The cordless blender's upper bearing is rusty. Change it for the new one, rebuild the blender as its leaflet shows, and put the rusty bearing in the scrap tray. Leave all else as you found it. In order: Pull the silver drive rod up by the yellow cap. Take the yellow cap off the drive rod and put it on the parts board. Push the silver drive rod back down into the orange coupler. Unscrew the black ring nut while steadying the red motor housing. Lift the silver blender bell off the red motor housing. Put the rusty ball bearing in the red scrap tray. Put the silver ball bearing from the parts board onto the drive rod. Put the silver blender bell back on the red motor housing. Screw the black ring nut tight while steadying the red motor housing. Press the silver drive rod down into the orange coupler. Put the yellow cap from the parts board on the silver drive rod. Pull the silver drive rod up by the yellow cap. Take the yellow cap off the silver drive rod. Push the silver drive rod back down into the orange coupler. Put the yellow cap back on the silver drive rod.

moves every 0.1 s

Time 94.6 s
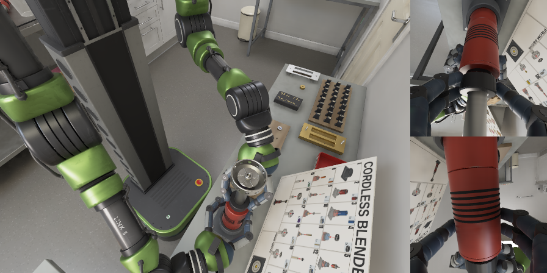C552 R519635293554514583416501555053t500464646i512534646m488534646e434571308 L520621294473577443590500457040t500529645i512472646m488472647e489575414

R499499502500520500500 L496500502499463499500
R499499502500520500500 L497500502499462499500t500483495
R499499502500520500500 L497500501499462499500
R499499503500520500500 L497499501500462499500
R499499503500520500500 L497499500500462500500
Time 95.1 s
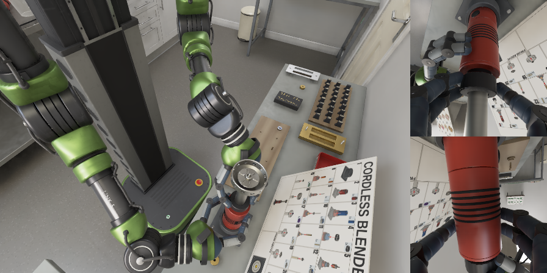C552 R519635293574514565434501575053t500464646i512534646m488534646e424574323 L519621294505577436600499507040t500530645i512472646m488472647e489575415

R498499503500520500500 L496499500500462500500
R498499503500520499500 L496499500500462500500
R498499503500520499500 L496499499500462500500
R499499503500520499500 L496499499500462500500
R499499503500520500500 L496499499501462500500
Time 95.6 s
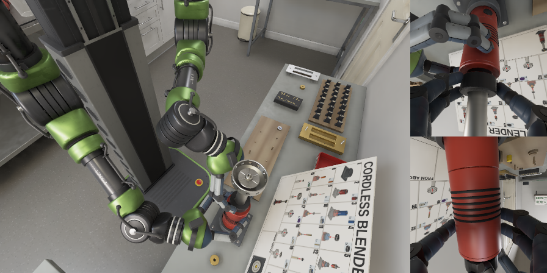C552 R519635293589514543456501590053t500464646i512534646m488534646e414574333 L519620294536576446583500556040t500529645i512472646m488472647e489574402

R499499503500520500500 L496499499501463500500
R498499503500517500500 L496499499501467500500
R498500503501514500500 L496499499501473500500
L497499500501482500500
hold
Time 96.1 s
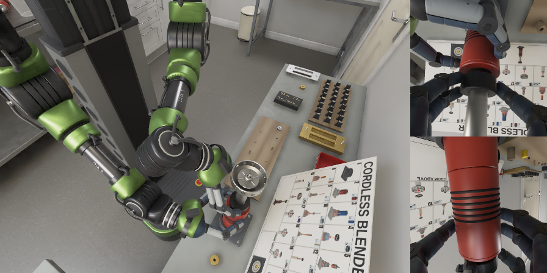C552 R518635293596514525474500597053t500464646i512534646m488534646e407573338 L519620294554576465556499583040t500529645i512472646m488472647e487570386

R500499501500502500500
hold
hold
hold
L500500501500501500500t500491498i500506499m500506499
R500499501500499500500 L500500501500503500500t500501500i500501500m500501500
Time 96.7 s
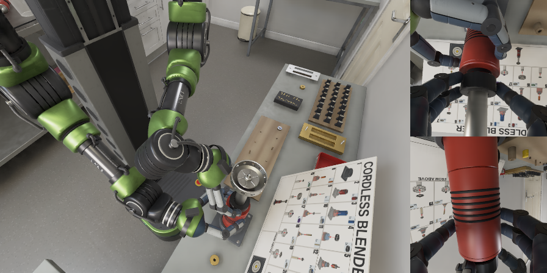C552 R518635293596514525475500597053t500464646i512534646m488534646e406573338 L519620294554577466555499583041t500530645i512472647m488472647e487570384

R500499500500495500500 L500500502500511500500t500502500i500499500m500499500
R500499499500490500500 L501500503500520500500t500502500i500497500m500497500
R501499498500483500500 L502500504500533500500t500503500i500496500m500496500
R502499498500478500500 L504499504499544500500t500507500i500492500m500491500
R502499498500473500500 L504499504499551500500
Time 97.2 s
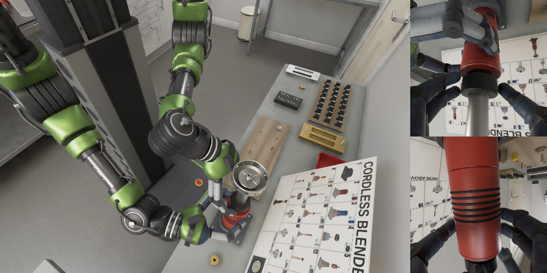C552 R519635293590514542458501591053t500464646i512534646m488534646e412574336 L519621294537577448582499557053t500536645i512466647m488466647e488573396

R502499498500471500500 L505499504499555500500t500504500
R501500498500470501500 L504499504499556500500
R501500498500471501500 L504498503499556499500
R501500498500472501500 L504497502498553499500
R502500498500474500500 L504497501498549499500
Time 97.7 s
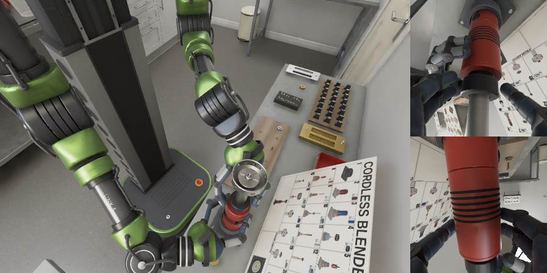C552 R519635293568514572427501568053t500464646i512534646m488534646e425574321 L519621294490578438599500485059t500539645i512463647m488462647e489575415

R502499498500476500500 L505497500497545499500
R502499499500477500500 L505497499497543500500
R502499499500477501500 L506498499498542500500
R503499500500478500500 L505497498498540499500
R502499500499480500500 L504497498498536499500
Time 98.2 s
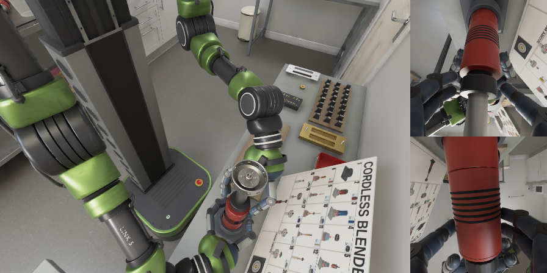C552 R519635292543513589410500543053t500464646i512535646m488534646e439569302 L520621294458577453575500433059t500539645i512463647m488462647e491575410

R501499500499486500500 L502497499498526499500
L501497500498515500500
L500498501499507500500
R500499502
hold
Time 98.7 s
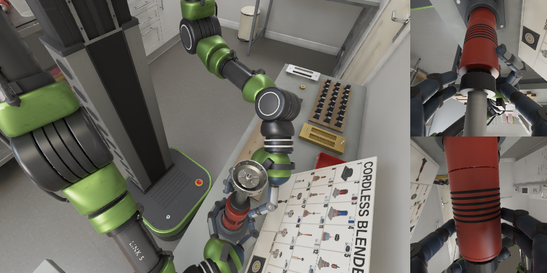C552 R519635292534514593406501534053t500464646i512535646m488534646e446564294 L520620294450577460561499421059t500539645i512463647m488462647e494574405

hold
L500500501500499500500t500495500i500505500m500505500
R500499502500500500500 L499499501500498500500
R499499502500501500500 Lt500495500i500505500m500505500
L499499502500498500500t500495500i500505500m500506500
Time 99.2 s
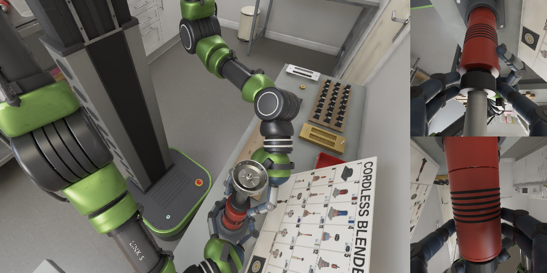C552 R519635292535514593406501535053t500464646i512534646m488534646e446564294 L520620294450577459562499422050t500534645i512467647m488466647e494574405

R499499502500501500500 L499500502500497500500t500495500i500505500m500506499
R500499502500502500500 L499500502500496500500t500495500i500505500m500506499
R499500502500504500500 L499499501500493500500t500498500i500505500m500506500
R499500502500506500500 L499499502500489500500t500496499i500503499m500503499
R498500502500510500500 L498499502500480500500t500490497i500507498m500507498
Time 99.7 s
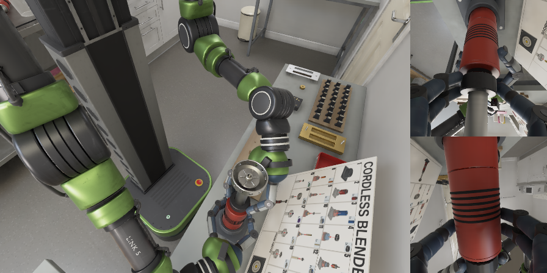C552 R519635292538514591408500539053t500464646i512534646m488534646e444566297 L520620294454577455569499428043t500531645i512471647m488471647e493574407

R498499502500515500500 L497500503500472500500t500484495i500511497m500511497
R497499503500518500500 L496500503500466500500t500483495i500512497m500512497
R497499502500520500500 L496499503499464500500i500513497m500513497
R498499502500520500500 L496499502499463500500
R498499502500520500500 L496499501499462499500
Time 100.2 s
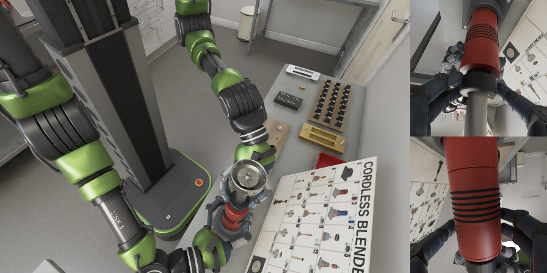C552 R519635293558514580419500559053t500464646i512534646m488534646e432572311 L519620294479577440594500466040t500529645i512472646m488472646e489575415

R499499502500521500500 L497499501499462499500i500512497m500512497
R499499502500521500500 L497499501499462499500
R499499502500521500500 L497499500499462499500
R498499502500520499500 L497499500500462500500
R498499503500520499500 L497499500500462500500
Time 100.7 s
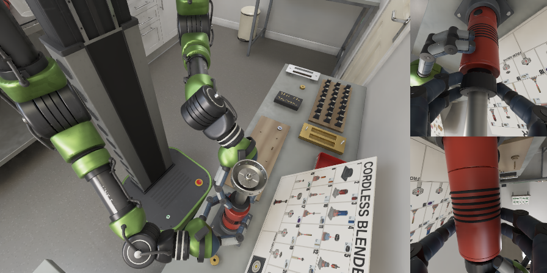C552 R519635293578514561438501578053t500464646i512534646m488534646e422575325 L519620294512577437598499517040t500529645i512472646m488472646e489575414

R498499503500520499500 L496499500500462500500
R498499503500520500500 L496499500500462499500
R498499503500520500500 L496499499500462500500
R498499503500520500500 L496499499501462500500
R498499503500519500500 L496499499501463500500
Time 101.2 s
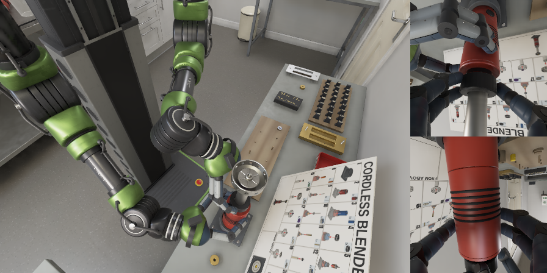C552 R519635293591514538461501592053t500464646i512534646m488534646e412574335 L519620294542576451577499564040t500529645i512472646m488472646e488574399

R498499503500517500500 L497499499501467500500
R499499503501514500500 L497498499501473500500
R499500502 L498499500501482500500
hold
R499500501500502500500 L499499501
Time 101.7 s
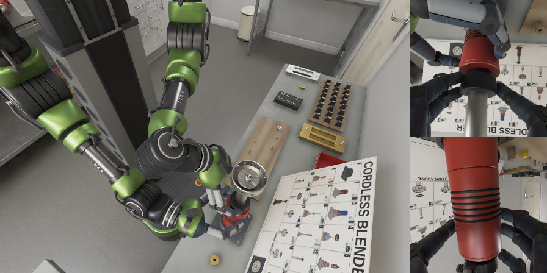C552 R518635293596514525475500597053t500464646i512534646m488534646e406573338 L519620294555576466555498584040t500529645i512472646m488472646e487570385

hold
hold
hold
L500499501500501500500t500492498i500506499m500506499
R500499501500499500500 L500499501500503500500t500501500i500501500m500501500
R500499500500495500500 L500499502500511500500t500502500i500499500m500499500
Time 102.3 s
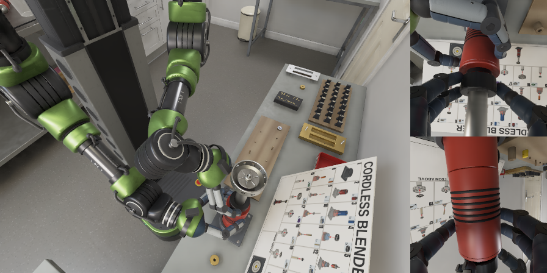C552 R518635293596514525475500597053t500464646i512534646m488534646e406573338 L519620294554577465555498583042t500530645i512471646m488472647e487570385

R500499499500490499500 L501499503500520500500t500502500i500497500m500497500
R501499498499484499500 L502500504500533500500t500503500i500496500m500496500
R502499498500478500500 L504500504499544500500t500506500i500492500m500492500
R502499498500473501500 L504500504499551500500t500506500
R502499498500471501500 L504499504499555500500
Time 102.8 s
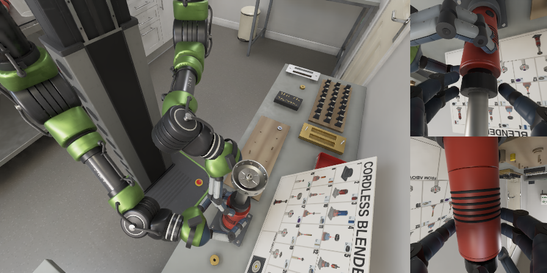C552 R519635293590513541458501591053t500464646i512534646m488534646e414574334 L519620294537577448582499558053t500536645i512466646m488466647e489574401

R502500498500470501500 L504499504499556500500
R502500498500470501500 L504499503499556500500
R502499498500472500500 L504498502498553499500
R502499498500473500500 L504497501498550499500
R502499498500475500500 L505497500497546499500
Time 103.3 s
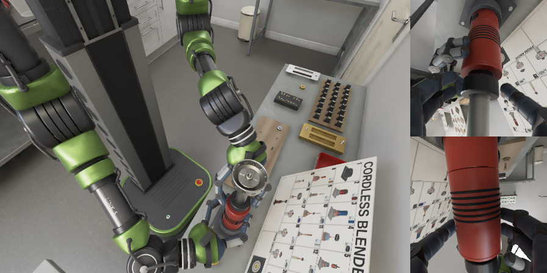C552 R519635293565514575425501566053t500464646i512534646m488534646e428574317 L519621294486578439598501479059t500539645i512463646m488463647e489575416

R502499498500476501500 L506497500497544499500
R502499499500477501500 L506497499498543499500
R502499500499479500500 L505497498498540499500
R502499500499481500500 L503497498498536500500
R501499500500486500500 L502497499498525500500
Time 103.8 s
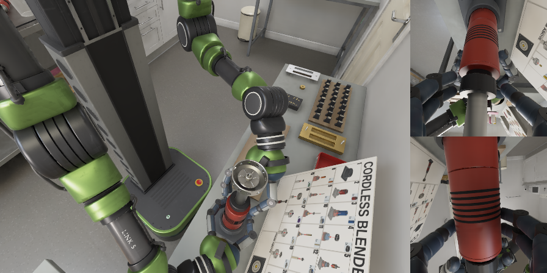C552 R519635292540514590409501541053t500464646i512534646m488534646e442567299 L520621294455577455571500429059t500539645i512463646m488463647e492574408

hold
L500498501499506500500
hold
hold
hold
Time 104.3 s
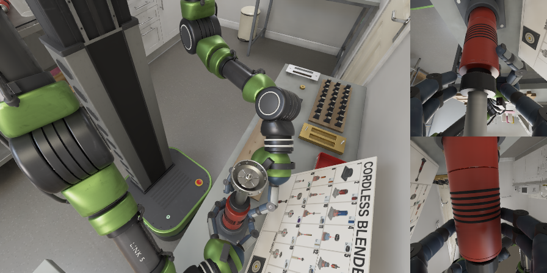C552 R519635292534514593406500534053t500464646i512534646m488534646e447564293 L520620294450576460561499421059t500539645i512463646m488463647e494574405

hold
hold
R500499502 L499500501500499500500t500497501i500503501m500503500
R500499502499501500500 Lt500495501i500505501m500505500
L499500501500498500500i500505500
L499499501500498500500t500495500i500505500m500505500
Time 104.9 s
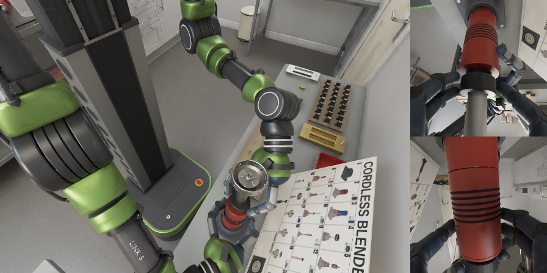C552 R519635292534514593406500535053t500464646i512534646m488534646e446564294 L520620294450576459562499422050t500534646i512467647m488467647e494574405

R499499502500501500500 L499499501500497500500t500495500i500506500m500505500
R499499502500502500500 L499499502500497500500t500495500i500505500m500505500
R499500502500504500500 L499499502500493500500t500495500i500505500m500505500
R499500502500506500500 L499499502500488500500t500497499i500503499m500502499
R498500502500511500500 L498500503500479500500t500491497i500507498m500506498
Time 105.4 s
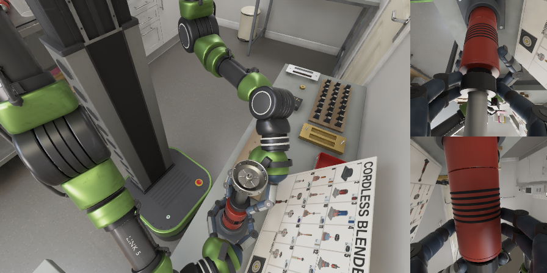C552 R519635292538514591408500539053t500464646i512534646m488534646e444566297 L520620294454577455569499428043t500531646i512471647m488471647e493574407

R498500502500515500500t500517496i500487498m500486497 L497500503500472500500t500485495i500511497m500511497
R497499502500518500500 L496500503500466499500t500483495i500513497m500512497
R497499502500519500500 L496499503500464499500
R497499502500520500500 L496499502500463499500i500513497
R498499502500521499500 L497499502499463499500
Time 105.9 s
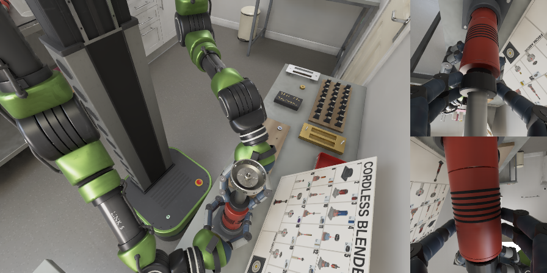C552 R519635293558514580419500559053t500464646i512535646m488535646e432572311 L519620294479577440594500466040t500529645i512472646m488472646e489575415

R498500502500521499500 L497499501499462499500
R498499503500521500500 L497499501499462499500
R499499503500520500500 L497499501499462499500
R499499502500520500500 L497499500499462500500
R499499503500520499500 L497499500499462500500
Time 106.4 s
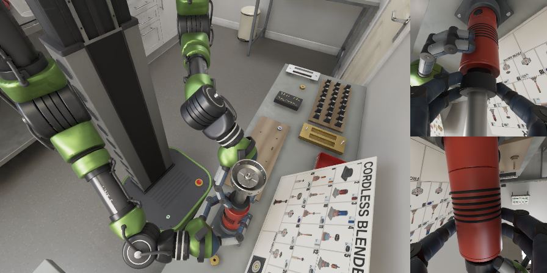C552 R519635293577514562438501578053t500464645i512535646m488535646e422575325 L519620294512577437598499517040t500529645i512472646m488472646e489575414

R499499503500520499500 L497499499500462500500
R498499503500520500500 L496499500500462500500
R498499503500520500500 L496499499501462500500
R498499503500520500500 L496499499501462500500
R498499504500519499500 L496499499501463500500
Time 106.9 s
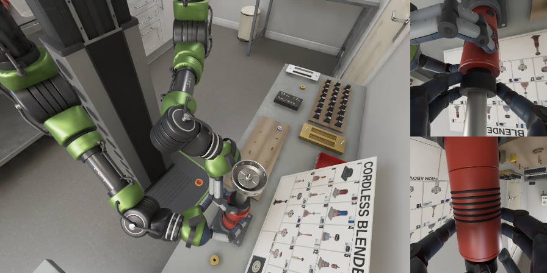C552 R519635293591514538461501592053t500464645i512535646m488535646e412574335 L519620294542576451577499564040t500529645i512472646m488472646e488573399

R499499503500517499500 L496498499501467500500
R499499503501514500500 L497498499501473500500
L498498500501483500500
R499499502
R499499501500502500500 L499499501
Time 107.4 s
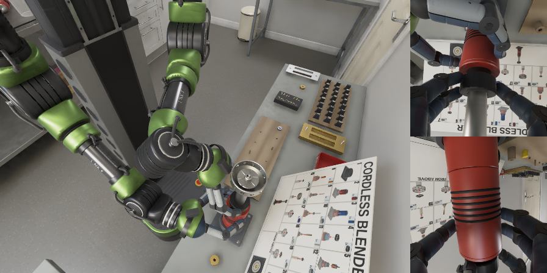C552 R518635293596514525475500597053t500464645i512535646m488535646e406573338 L519620294554576465556498583040t500529645i512472646m488472646e487570385

hold
L499499501500499500500
hold
hold
hold
hold
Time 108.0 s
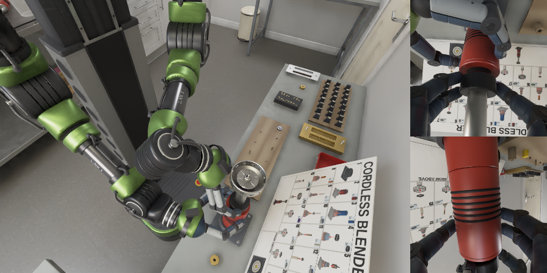C552 R518635293596514525475500597053t500464645i512535646m488535646e406573338 L519620293554577466555498584040t500529645i512472646m488472646e487570384

L500499502500501500500t500488497i500510498m500509498
R500499501500499500500 L500499502500503500500t500496499i500503499m500503499
R500499501500495500500 L500499503500510500500t500501500i500499500m500499500
R500499500499490500500 L501499503499520500500t500502500i500498500m500498500
R501499499499483499500 L502499503499533500500t500503500i500497500m500497500
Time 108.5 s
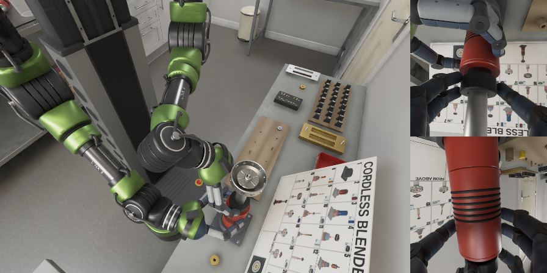C552 R518635293594514531469501595053t500464645i512535646m488535646e408573338 L519620294549577459565499576045t500532645i512470646m488470646e487571388

R502499498500478500500 L504499504499544500500t500504500i500496500m500496500
R502499498500473500500 L504499504500552500500t500507500i500493500m500493500
R502499498500471501500 L504499504500555500500
R501500498500471501500 L504499504499556499500t500504500
R501500498500471501500 L503499503499556499500
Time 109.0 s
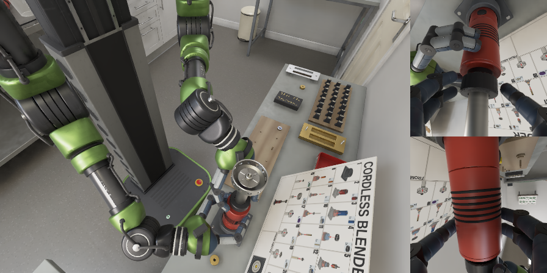C552 R519635293578514561438501578053t500464645i512535647m488535646e420575328 L519621294510578438599500515058t500539645i512463646m488463646e489575410

R502500498500472501500 L504498503498553499500
R502499498500474500500 L504498502498550500500
R502499498500475500500 L505497500497546500500
R502500499500476500500 L506497499497544500500
R502500499500477500500 L506497498497543499500
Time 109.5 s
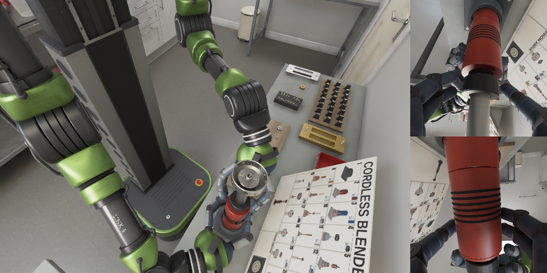C552 R519635292552514584415501552053t500465645i512535647m488535646e434572309 L519621294468577445587501450059t500539645i512463646m488463646e489575414

R502499499500479500500 L505497498498540499500
R501499500500481500500 L503498498498535499500
R501499500499487500500 L502497499498525499500
R500499501499492500500
Ri500485497 L500498501499506500500
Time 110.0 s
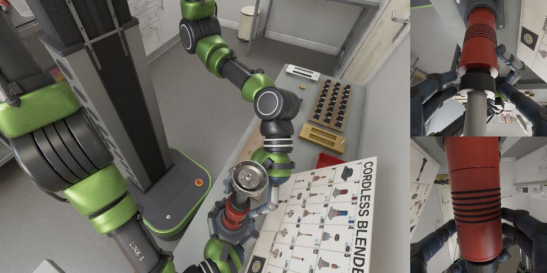C552 R520635292534514593406501535053t500465645i512535647m488535646e446564294 L521620294450577459562499422059t500539645i512463646m488463646e494574405

hold
hold
hold
L500499500500499500500t500495500i500505500m500505500
R500499502500501500500
R499499502 L499499501500498500500
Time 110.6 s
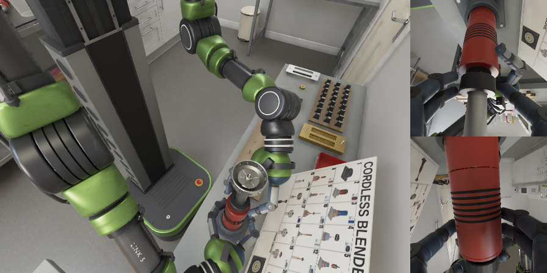C552 R519635292534514593406501534053t500465645i512535647m488535646e447564293 L520620294450576459562499421053t500536645i512466646m488466646e494574405

L499499501500498500500t500496500i500505500m500504500
R499499502500501500500 L499499501500497500500t500496500i500505500m500504500
R500499501500502500500 L499499501500497500500t500496500m500504500
R499499501500504500500 L499499502500493500500t500496500i500499500m500504500
R499499502500506500500 L499500502500488500500t500496500i500499500m500499500
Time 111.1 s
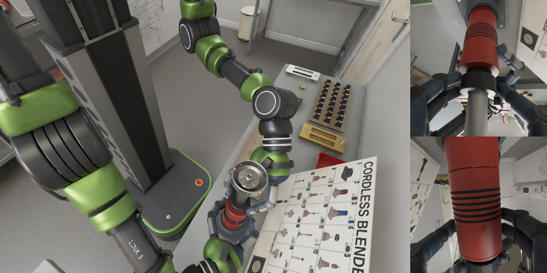C552 R519635292536514592407501536053t500464645i512535646m488535646e445565295 L520620294452577457565499424044t500531645i512470646m488470646e493574406

R498499502500511500500 L498500503500480500500t500498500i500503500m500502500
R498499502500515500500 L497500503500472500500t500492498i500508499m500507499
R497499502500518500500 L496499504500466500500t500486496i500513497m500513497
R497499502500519500500 L496499503500464499500t500484495i500513497
R497499502500520500500 L496499502500463499500t500483495i500513497m500512497
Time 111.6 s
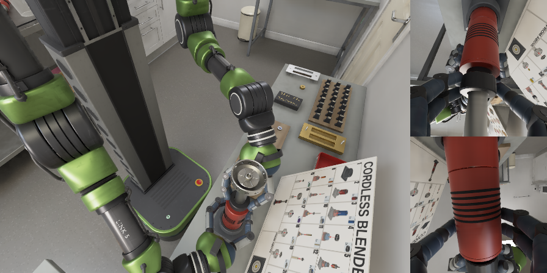C552 R519635293552514584415500552053t500464645i512535646m488535646e435571308 L520620294470577444588500453041t500529645i512471646m488472646e489575414

R498499502500520500500 L497499501499463499500
R499499502500520500500 L497499501499462500500t500484496
R499499503500520500500 L497499501499462500500
R499499503500520500500 L497499501499461500500
R498499503500520500500 L496499500500462499500
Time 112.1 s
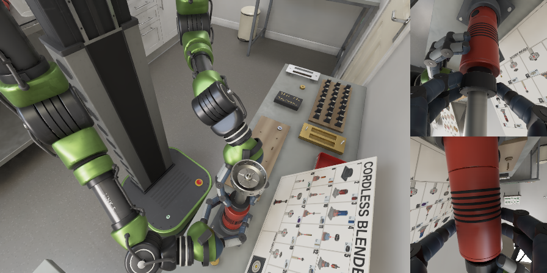C552 R519635293572514568432501573053t500464645i512535646m488535646e424574322 L519620294501577436600500502041t500529645i512471646m488472646e489575415

R498499503500520500500 L496499500500462499500
R498499503500520499500 L496499500500462499500
R498499503500520499500 L496499500500462500500
R498499504500520499500 L496499500500462500500
R498499504500520500500 L496499499501462500500
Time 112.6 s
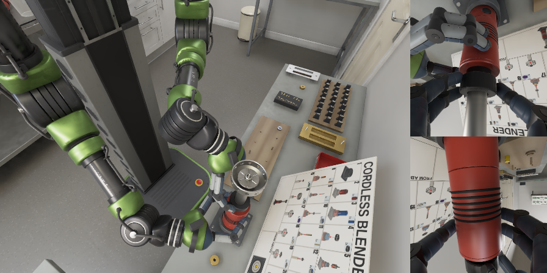C552 R519635293588514546454501589053t500464645i512535646m488535646e414574333 L519620294534576445586499551041t500529645i512471646m488472646e489574402

R498499504500519500500 L496499499501463500500
R499499503500517500500 L496498499501467500500
R499499503501514500500 L497498500501473500500
L498499500501483501500
R499500502 L498499501500491501500
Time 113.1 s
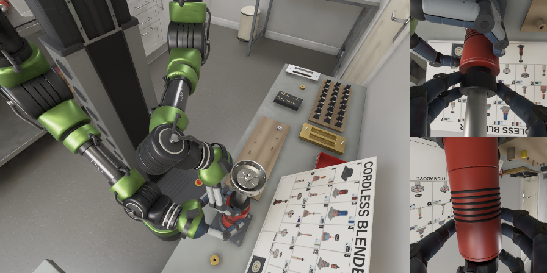C552 R518635293596514526474500596053t500464645i512535646m488535646e407573338 L519620294554576464557499582041t500529645i512471646m488472646e487570386

R499500501500502500500
L499499502500499500500
hold
hold
R500499501500500500500 L499499501500501500500t500492498i500506499m500506499
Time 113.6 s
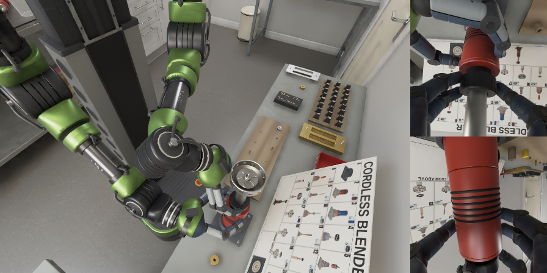C552 R518635293596514525475500597053t500464645i512535646m488535646e406573338 L519620294554577465555499584041t500529645i512471646m488472646e487570385

R500499501500499500500 L500499501500503500500t500501500i500501500m500501500
R500499500500495500500 L500499502500510500500t500502500i500499500m500499500
R501499500500490500500 L501499503500519500500t500502500i500497500m500497500
R501499499500483500500 L502499504500533500500t500503500i500496500m500496500
R501499498500478500500 L503499504500544500500t500506500i500493500m500492500
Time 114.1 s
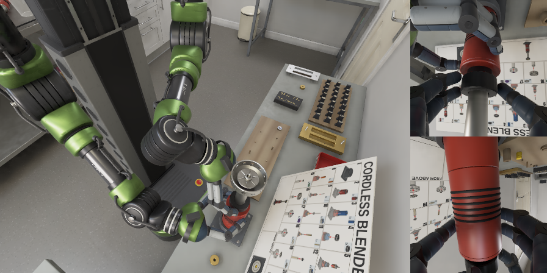C552 R519635293592514536464501593053t500464645i512535646m488535646e409574337 L519620294544577454573499568048t500534645i512468646m488469646e487572392

R502499498500473500500 L504499504500552500500t500507500
R502499498500472500500 L504499504499555500500t500504500
R502500498500471501500 L504499504499556500500
R501500498500471501500 L504499503498556500500
R501500498500472501500 L504498502498553499500i500499500
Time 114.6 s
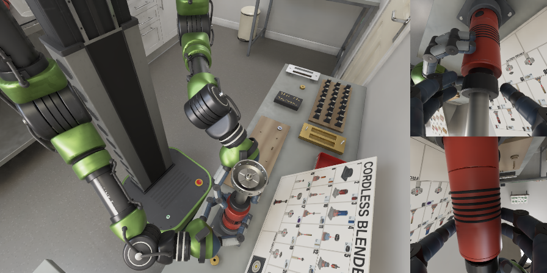C552 R519635293573514567432501573053t500464645i512535646m488535646e423575324 L519620294499578438600501499058t500539645i512463646m488463646e489575413

R502500498500473500500 L505498501498550499500
R502500498500475500500 L505497500497546499500
R502499498500476500500 L506497499497544500500
R502499499499477500500 L506497498498542500500
R502499500499479500500 L505497497498540499500
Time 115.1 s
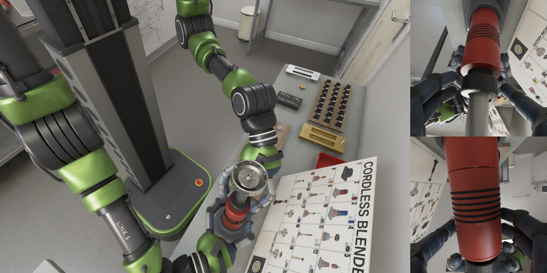C552 R519635292547514587412501547053t500464645i512535646m488535646e437570305 L520620294462577449581501441059t500539645i512463646m488463646e490575412

R502499500499481500500 L503497498498536499500
R501499500500487500500 L502497499498525499500
L500498500498514500500
L500498501499506500500
hold
